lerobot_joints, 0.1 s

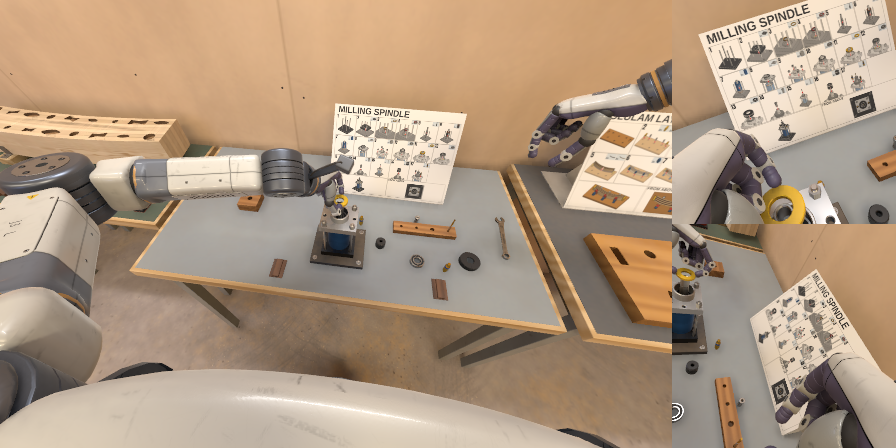R joints 116 63 -110 79 130 -71 -36, 570 -348 358, -13 11 -98, 64 77 0, 11, tips 15 29 124, 16 65 125, 7 44 75, -10 40 66, -21 39 60. L joints 79 43 -89 119 43 -62 94, 531 49 210, 2 -39 -92, -100 -1 -2, 22, tips 17 -21 107, 17 -72 108, 6 -44 66, -10 -42 58, -21 -41 53. Torso joints 705. Camera 124 10 649, 61 8 -79, 13 -99 0
{"right_j1.pos": 115.9, "right_j2.pos": 62.9, "right_j3.pos": -110.1, "right_j4.pos": 78.8, "right_j5.pos": 130.2, "right_j6.pos": -70.7, "right_j7.pos": -36.2, "right_grip.pos": 11, "right_thumb_x.pos": 14.9, "right_thumb_y.pos": 28.7, "right_thumb_z.pos": 124.3, "right_index_x.pos": 15.5, "right_index_y.pos": 65.1, "right_index_z.pos": 125.5, "right_middle_x.pos": 6.6, "right_middle_y.pos": 43.7, "right_middle_z.pos": 74.8, "right_ring_x.pos": -9.8, "right_ring_y.pos": 40.2, "right_ring_z.pos": 66.2, "right_little_x.pos": -21.0, "right_little_y.pos": 39.5, "right_little_z.pos": 60.0, "left_j1.pos": 78.6, "left_j2.pos": 43.4, "left_j3.pos": -88.7, "left_j4.pos": 119.2, "left_j5.pos": 43.1, "left_j6.pos": -61.9, "left_j7.pos": 94.1, "left_grip.pos": 23, "left_thumb_x.pos": 16.6, "left_thumb_y.pos": -21.3, "left_thumb_z.pos": 106.6, "left_index_x.pos": 16.6, "left_index_y.pos": -71.7, "left_index_z.pos": 108.2, "left_middle_x.pos": 6.0, "left_middle_y.pos": -44.1, "left_middle_z.pos": 65.8, "left_ring_x.pos": -10.1, "left_ring_y.pos": -41.8, "left_ring_z.pos": 58.3, "left_little_x.pos": -21.3, "left_little_y.pos": -40.7, "left_little_z.pos": 52.9, "t1.pos": 704.8}

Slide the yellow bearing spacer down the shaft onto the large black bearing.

{"right_j1.pos": 115.9, "right_j2.pos": 62.9, "right_j3.pos": -110.0, "right_j4.pos": 78.8, "right_j5.pos": 130.2, "right_j6.pos": -70.7, "right_j7.pos": -36.2, "right_grip.pos": 11, "right_thumb_x.pos": 14.9, "right_thumb_y.pos": 29.4, "right_thumb_z.pos": 124.4, "right_index_x.pos": 15.5, "right_index_y.pos": 65.4, "right_index_z.pos": 125.5, "right_middle_x.pos": 6.5, "right_middle_y.pos": 43.7, "right_middle_z.pos": 74.8, "right_ring_x.pos": -9.9, "right_ring_y.pos": 40.2, "right_ring_z.pos": 66.3, "right_little_x.pos": -20.8, "right_little_y.pos": 39.5, "right_little_z.pos": 60.1, "left_j1.pos": 77.7, "left_j2.pos": 43.4, "left_j3.pos": -89.0, "left_j4.pos": 119.9, "left_j5.pos": 40.1, "left_j6.pos": -62.0, "left_j7.pos": 95.2, "left_grip.pos": 19, "left_thumb_x.pos": 16.0, "left_thumb_y.pos": -23.2, "left_thumb_z.pos": 105.7, "left_index_x.pos": 17.0, "left_index_y.pos": -68.5, "left_index_z.pos": 107.2, "left_middle_x.pos": 6.0, "left_middle_y.pos": -44.2, "left_middle_z.pos": 66.0, "left_ring_x.pos": -10.4, "left_ring_y.pos": -41.3, "left_ring_z.pos": 59.6, "left_little_x.pos": -20.8, "left_little_y.pos": -40.6, "left_little_z.pos": 53.9, "t1.pos": 704.8}
